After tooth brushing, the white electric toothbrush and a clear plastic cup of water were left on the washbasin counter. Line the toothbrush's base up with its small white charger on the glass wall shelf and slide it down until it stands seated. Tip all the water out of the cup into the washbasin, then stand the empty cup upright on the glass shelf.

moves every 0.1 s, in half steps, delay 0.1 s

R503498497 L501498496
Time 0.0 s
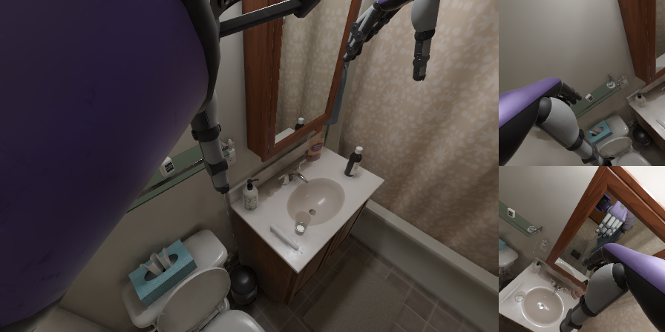C544 R589560413500600500434500575168t526482716i537682718m507683719r478684713l451681680e721545380 L466571332500600500566500425168t526518716i537318718m507317719r478316713l451319680e447539197

hold
Ri501500500m501500500r500482502l500496502
Ri503500500m502500500r501428488l503461511 L503498497
Ri504500500m503500500r503398448l510407492
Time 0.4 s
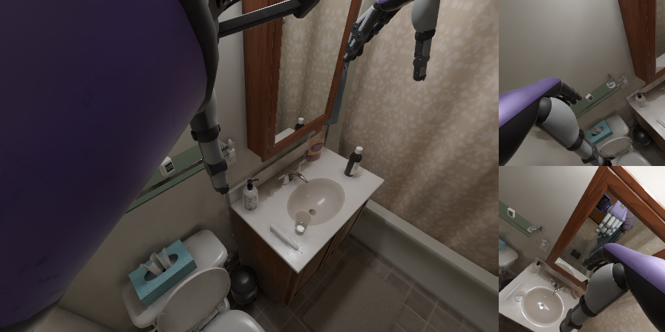C544 R589560413500600500434500575168t526482716i537682718m508683719r478671714l451677682e721545380 L465571331500600500566500425168t526518716i537318718m507317719r478316713l451319680e447539197

Rm503500500r504415408l513396443
Rr503463421l509436421
R501498496r501494460l502484440
Rl500501478
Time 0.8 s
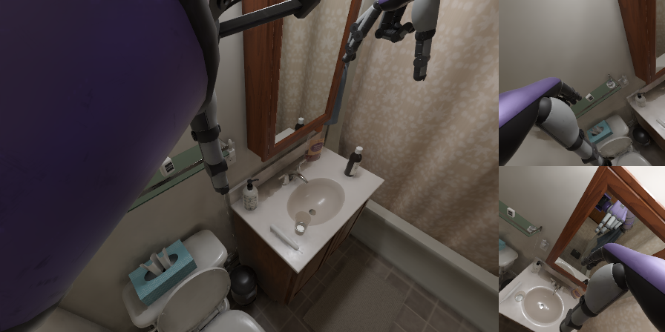C544 R589560413500600500434500575168t526481716i541682718m511683719r482570621l463566620e720545380 L466571331500600500566500425168t526518716i537318718m507317719r478316713l451319680e447540197

Rr501500497l501500496
Rl501500497
R501498496l501500497
R500502494498502501500l501500497
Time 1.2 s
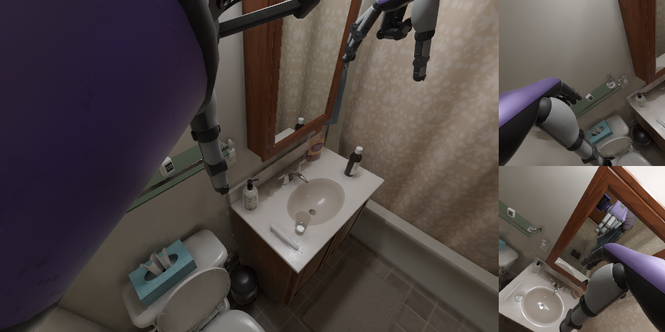C544 R589560413500600500434500575168t526481716i541682718m511683719r483570616l463567608e721545380 L465571331500600500566500425168t526518716i537318718m507317719r478316713l451319680e447540197

R496504493497502503500l501501498
R492508491494502505500l500501498
R491510489494504507500
R487514486491506508500
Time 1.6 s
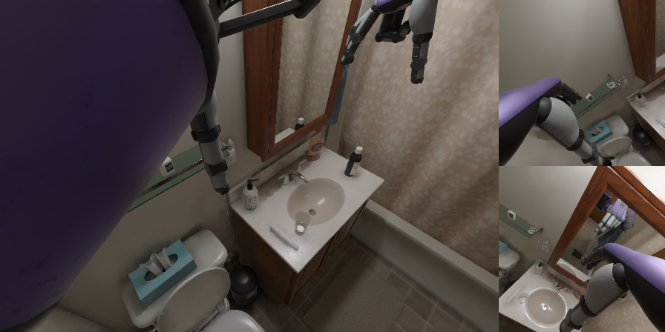C544 R588562412498600497436501576168t526481716i541682718m511683719r483570616l463568605e720546380 L466571331500600500566500425168t526518716i537318718m507317719r478316713l451319680e447540197

R486514485489506509500
R482516484489506509500
R480518482486506511500e480516505
R479522479486508513500
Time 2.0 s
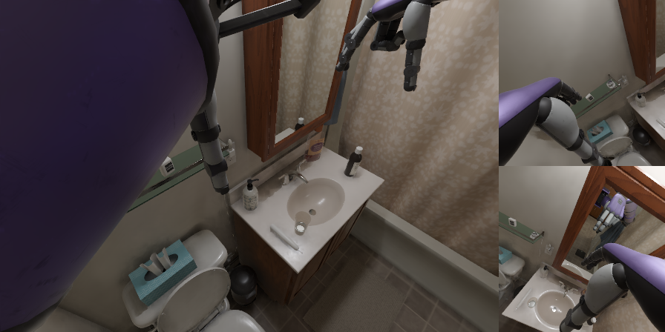C544 R583566408491599489439503579168t526481716i541682718m511683719r483570616l463568605e721549380 L466571331500600500566500425168t526518716i537318718m507317719r478316713l451319680e447540197

R479520479483510514500
R476522474481512515500
R476524474479512515500
R472524473477512514500
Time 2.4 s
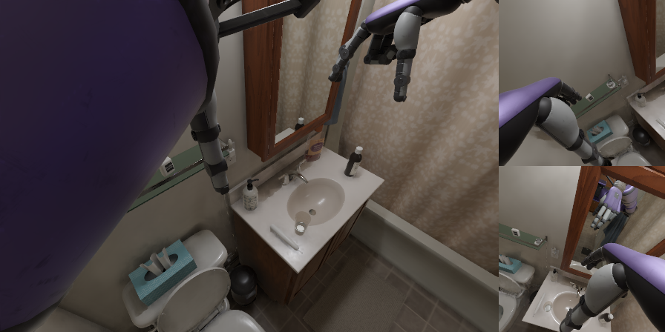C544 R577571403480595477445509583168t526481716i541682718m511683719r483570616l463568605e722552379 L466571331500600500566500425168t526518716i537318718m507317719r478316713l451319680e447540197

R473526471475514516500e480524503
R472526469475516516500e485522502
R472524467472516517500
R472524467470518516500
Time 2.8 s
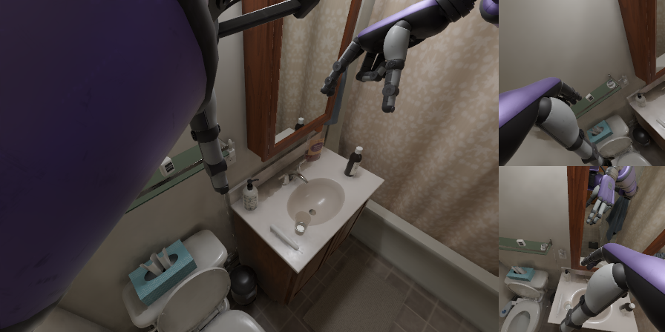C544 R569576396467587462453520586168t526481716i541682718m511683719r483570616l463568605e723557379 L465571331500600500566500425168t526518716i537318718m507317719r478316713l451319680e447539197

R472524469466520515500
R472524469464520517500
R472522469464520517500
R474522469460522515500e488532499
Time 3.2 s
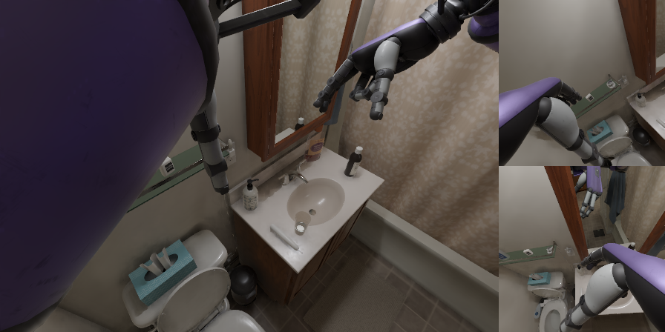C544 R561581388451570448463537585168t526481716i541682718m511683719r483570616l463568605e725563378 L465571331500600500566500425168t526518716i537318718m507317719r478316713l451319680e447540197

R475520470458524515500e486532498
R477520472457526512500
R478518475455526512500
R480520475453526511500
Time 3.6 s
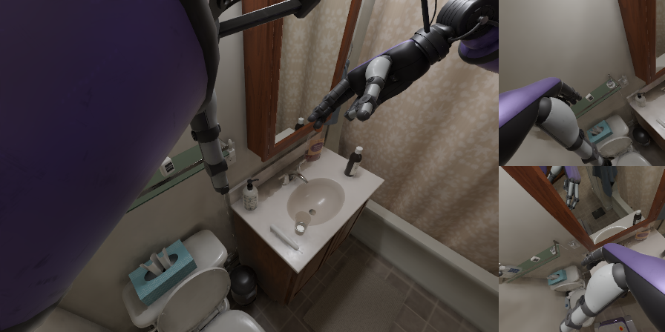C544 R554584382434545440474561575168t526481716i541682718m511683719r483570616l463568605e728569376 L466571331500600500566500425168t526518716i537318718m507317719r478316713l451319680e447539197

R483520478451528511500
R486518483449528510500
R487518486447528510500
R489520488446528507500
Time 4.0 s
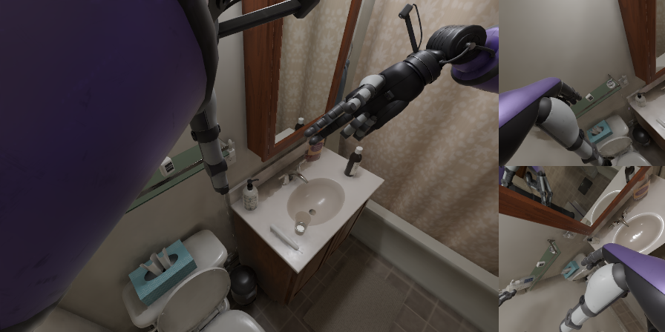C544 R548587378419517444482584551168t526481716i541682718m511683719r483570616l463568605e732576373 L466571331500600500566500425168t526518716i537318718m507317719r478316713l451319680e447539197

R490522493444528507500
R493520496442528506500
R495518496440528505500
R495516496438528505500
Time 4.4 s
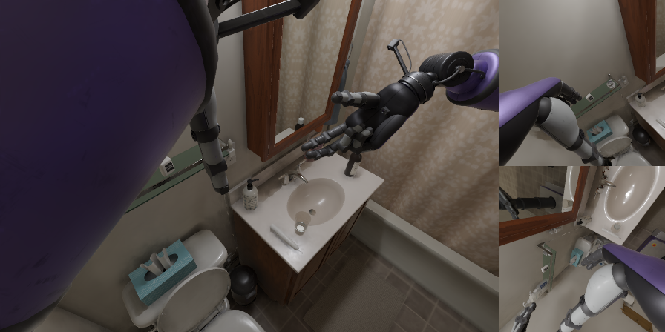C544 R545590378408491462485598513168t526481716i541682718m511683719r483570616l463568605e736583370 L465571331500600500566500425168t526518716i537318718m507317719r478316713l451319680e447539197

R493514496436526504500
R492510500434526506500
R491506502431526507500
R491506502431524507500
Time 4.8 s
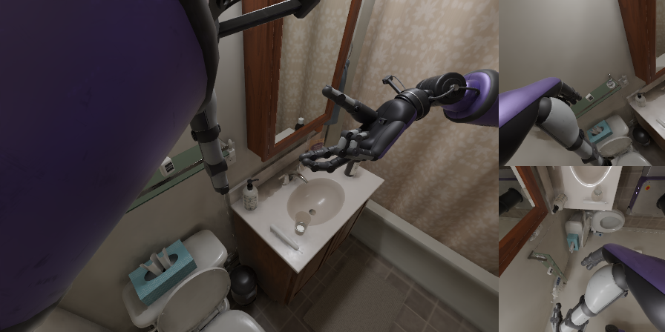C544 R542592380403475493479592466168t526481716i541682718m511683719r483570616l463568605e739588367 L465571331500600500566500425168t526518716i537318718m507317719r478316713l451319680e447539197

R493506504429522506500
R494508507427522508500
R497512510427522508500
R499518510427520508500
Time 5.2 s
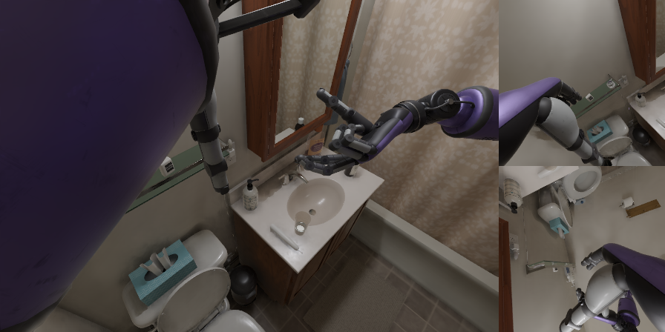C544 R540594384406477526465558426168t526481716i541682718m511683719r483570616l463568605e740594364 L465571331500600500566500425168t526518716i537318718m507317719r478316713l451319680e447539197

R503522511427520508500e476558483
R505526512427520508500e476560481
R507528512427518508500e476558481
R509532511429518508500e476556481
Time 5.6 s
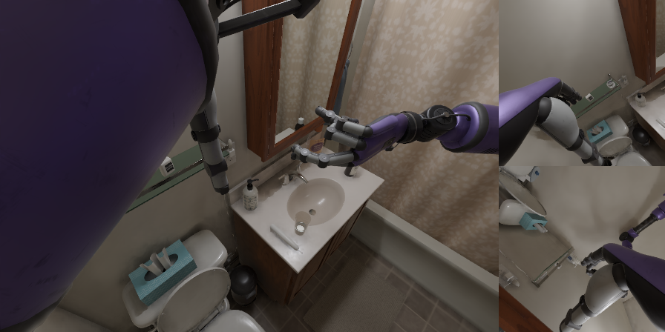C544 R541601389414497550450506414168t526481716i541682718m511683719r483570616l463568605e741600360 L465571331500600500566500425168t526518716i537318718m507317719r478316713l451319680e447540197

R509538511429518508500e479554479
R512540510429518508500e477554479
R514542510431518509500
R516544509433520509500
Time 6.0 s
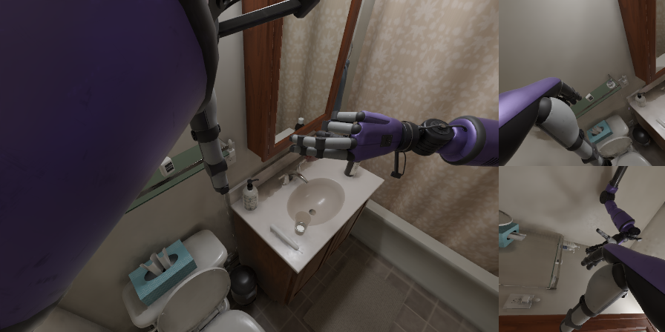C544 R544612392420525555440457433168t526481716i541682718m511683719r483570616l463568605e743606356 L465571331500600500566500425168t526518716i537318718m507317719r478316713l451319680e447539197

R517546507433520509500
R517548505435520510500
R519550506436520511500e483540480
R520552504439520509500e484532485
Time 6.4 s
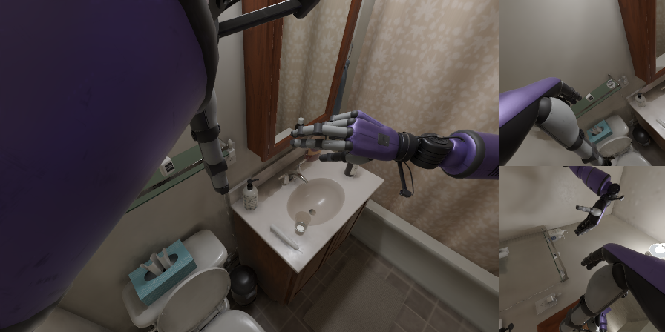C544 R548624393425548546437427475168t526481716i541682718m511683719r483570616l463568605e745613350 L465571331500600500566500425168t526518716i537318718m507317719r478316713l451319680e447540197

R520550504441520510500e483532487
R520552502441520508500
R523552500443520508500
R525550501448522508500e485524487
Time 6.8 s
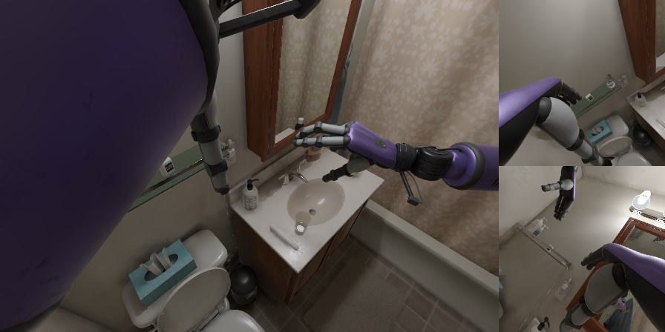C544 R552636394427562529442421522168t526481716i541682718m511683719r483570616l463568605e747618345 L465571331500600500566500425168t526518716i537318718m507317719r478316713l451319680e447540197

R525552499450522508500e483518493
R523550498452520507500
R524550497455520505500
R524548497457520506500e482516497
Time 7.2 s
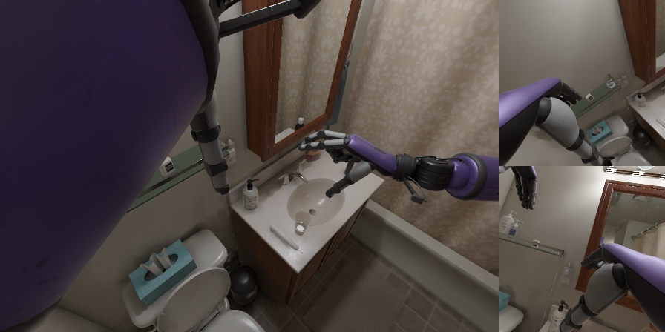C544 R557648393425565514454435560168t526481716i541682718m511683719r483570616l463568605e749622340 L466571331500600500566500425168t526518716i537318718m507317719r478316713l451319680e447539197

R524546497458520507500e484512499
R524544495463518506500e483512501
R523542494465518504500e483512501
R523542492468516503500e480512503
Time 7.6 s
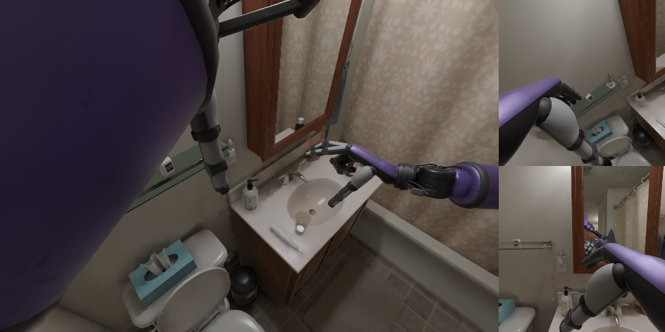C544 R562658392423563503468456584168t526481716i541682718m511683719r483570616l463568605e751625336 L466571331500600500566500425168t526518716i537318718m507317719r478316713l451319680e447540197

R521536492470516502500e480510503
R521536492472516502500e480508505
R521530494474514503500
R518530495477512502500
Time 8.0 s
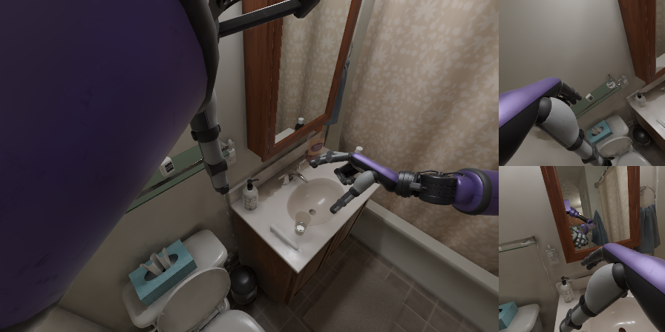C544 R566667391420560498481477596168t526481716i541682718m511683719r483570616l463568605e753627332 L465571331500600500566500425168t526518716i537318718m507317719r478316713l451319680e447539197

R516526494481510501500e481508509
R516524494483510501500e480506511
R514520494485510500500e481508509
R512516493489508501500e478508510
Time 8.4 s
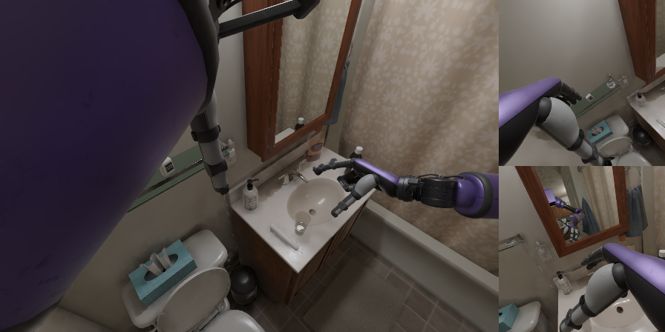C544 R570673390419558496490493599168t526481716i541682718m511683719r483570616l463568605e754628330 L465571331500600500566500425168t526518716i537318718m507317719r478316713l451319680e447540197

R510514493492506500500e478506510
R510512495492504500500e478506510
R507506498
R505504497498500499500
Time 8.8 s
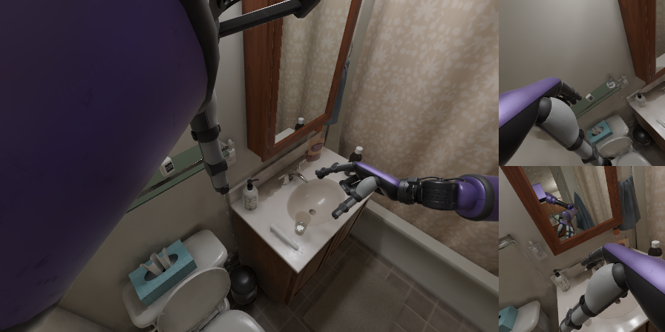C544 R572675389418557496494500600168t526481716i541682718m511683719r483570616l463568605e754629329 L465571331500600500566500425168t526518716i537318718m507317719r478316713l451319680e447539197

hold
hold
hold
hold
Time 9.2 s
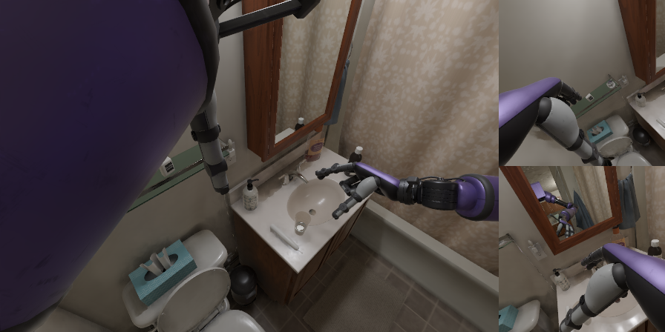C544 R572676389418557495494500600168t526481716i541682718m511683719r483570616l463568605e755629329 L465571331500600500566500425168t526518716i537318718m507317719r478316713l451319680e447539197

R503498497
hold
R505498497
hold
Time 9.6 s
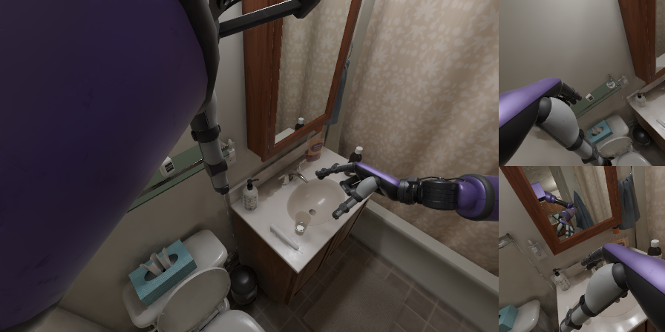C544 R572676389418557495494500600168t526481716i541682718m511683719r483570616l463568605e755629329 L465571331500600500566500425168t526518716i537318718m507317719r478316713l451319680e447539197

R503498497
hold
hold
Li501500500r500506501
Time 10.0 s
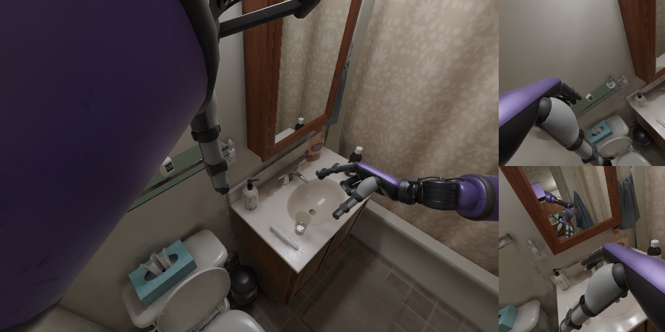C544 R572675389418557495494500600168t526481716i541682718m511683719r483570616l463568605e755628329 L465571331500600500566500425168t526518716i537318718m507317719r478316713l451319680e447539197

Li502500500m502500500r499540498l502522509
Li504500500m503500500r502599464l508574505
Lm503500500r504601421l513607465
Lm502500500r504561416l509582420
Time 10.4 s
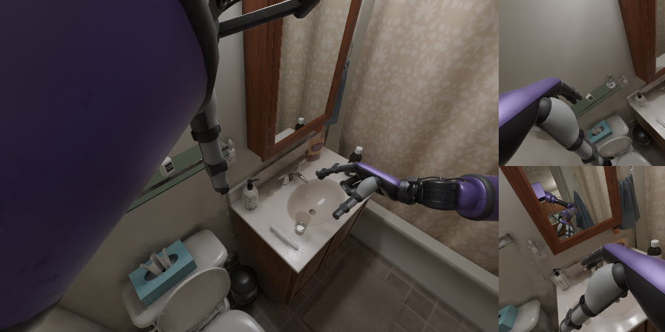C544 R572675389418557495494500600168t526481716i541682718m511683719r483570616l463568605e755628329 L465571331500600500566500425168t526519716i540318718m509317719r479396693l456375690e447539197

Lr502515449l504532429
Ll499500461
Lr501500496l501499492
R502500499 L502500499r501500496l501500497
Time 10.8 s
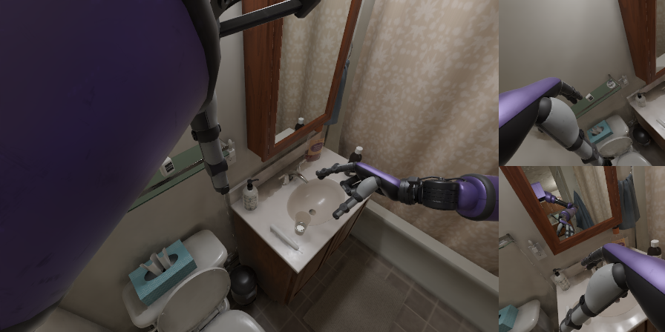C544 R572675389418557495494500600168t526481716i541682718m511683719r483570616l463568605e755628329 L466571331500600500566500425168t526519716i541318718m511317719r482431623l462432608e447539197

R502508499e470540487 L503506497r501500496l501500497e510536524
R501520496e466574465 L503518497r500500496e514566529
R502536494e462594458 L505536497r500500497e516582532
R502544499e460604453 L502548499r500499498e516588532
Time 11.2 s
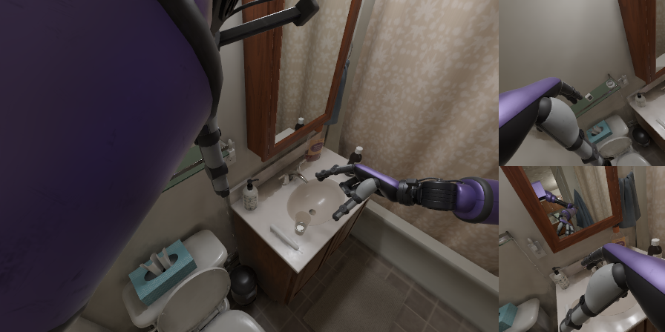C544 R572679389419558494493500600168t526481716i541682718m511683719r483570616l463568605e754635325 L465574331500600500566500425168t526519716i541318718m511317719r483431618l463432605e448546198

R502554499e456606450 L504554499r500499498e518592530
R502550499e457598456 L504552499e517584528
R502546499e458588465 L504546499e516574525
R501540498e459580476 L505540497e516568525
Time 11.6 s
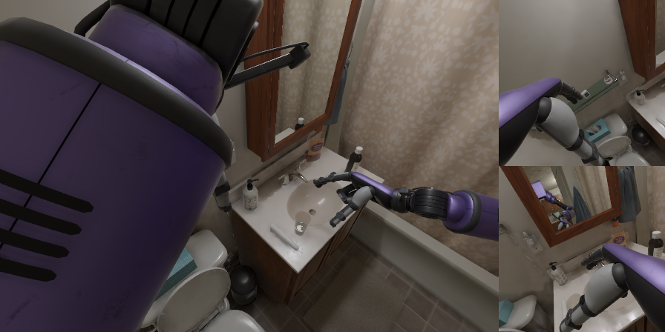C544 R572690389418557494493500600168t526481716i541682718m511683719r483570616l463568605e751654314 L465585332500600500566500425168t526519716i541318718m511317719r483430616l463432605e449564201

R501540496e460576480 L503540497e516566525
R501542498e459576477 L502542499e514566523
R501542498e459572482 L502542499e514564523
R501540498500502500500e461570482 L503540497e514564523
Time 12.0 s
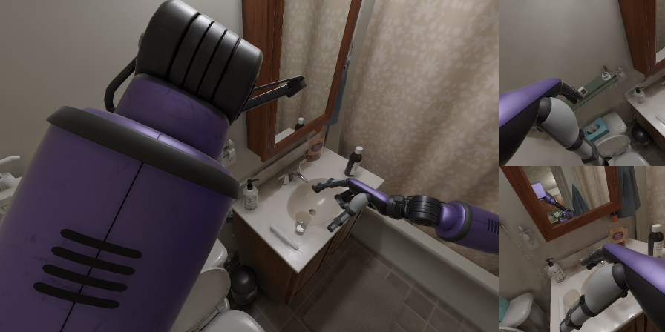C544 R572700389418557495494500600168t526481716i541682718m511683719r483570616l463568605e747669306 L465595331500600500566500425168t526519716i541318718m511317719r483430616l463432605e451578204

R503538497e461568482 L503538497e514562523
R503538497e460568480 L504538499e516562523
R501538496e456568479 L505538497e518564524
R502534501e454568478 L502534499e518562524
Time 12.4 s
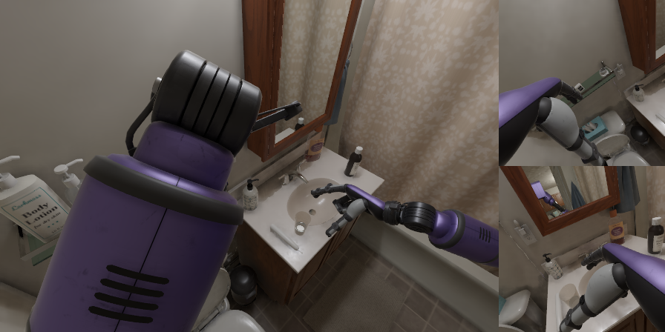C544 R572709389418558495494501600168t526481716i541682718m511683719r483570616l463568605e744683300 L466604331500600500566500425168t526519716i541318718m511317719r483430616l463432605e453591206

R500524500e453566482 L502524499e519554528
R501510498e453552482 Le519540526
Re459528490
L503494497
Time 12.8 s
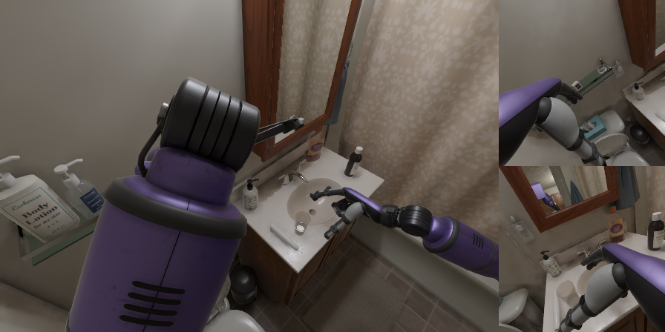C544 R572713389418557495494501600168t526481716i541682718m511683719r483570616l463568605e738696293 L466608332501600500566500425168t526519716i541318718m511317719r483430616l463432605e455603210

hold
hold
R490510499t500502500i500496501m500498500
R476516497t500510502i500487501m500490500
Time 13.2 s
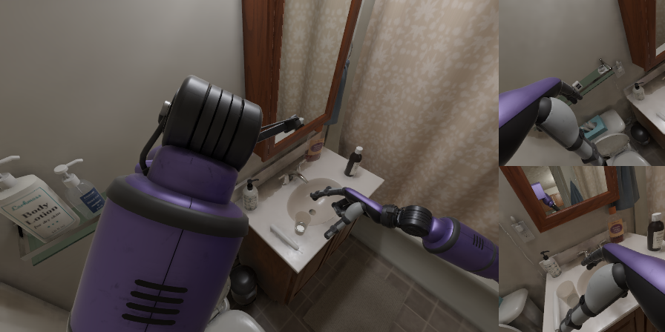C544 R572713389418558495494500600168t526481716i541682718m511683719r483570616l463568605e737697292 L466608331500600500566500425168t526519716i541318718m511317719r483430616l463432605e455603210

R466522496t500515502i500486501m500488500
R459524496t500513501i501489500m500488500
R459528498i501489500m500488500
R459526498502502501500i500489500m500488500
